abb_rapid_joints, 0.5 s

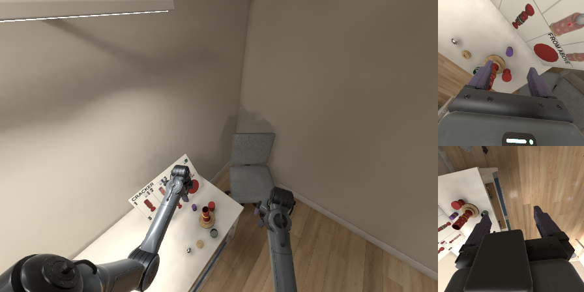R joints 31 -14 -29 71 15 -105 17, 541 21 319, 0 0 -100, 0 -100 0, 94. L joints 6 4 25 93 5 -101 -84, 425 444 227, -1 0 -100, 81 59 -1, 74. Torso joints 771. Base. Camera 224 50 1027, 55 43 -71, 62 -78 0
T_ROB_R: MoveAbsJ [30.7,-13.8,-28.9,71.2,15.4,-104.9,16.7], vmax, fine, tool0;
T_ROB_R: g_MoveTo 94.0;
T_ROB_L: MoveAbsJ [6.0,3.9,25.4,93.2,4.5,-100.7,-84.0], vmax, fine, tool0;
T_ROB_L: g_MoveTo 74.3;
Set_torso [771.5];
Set_base [0.0,0.0,0.0];

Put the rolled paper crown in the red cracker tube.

T_ROB_L: MoveAbsJ [6.3,2.6,27.0,90.8,-4.1,-97.8,-96.2], vmax, fine, tool0;
T_ROB_L: g_MoveTo 64.7;
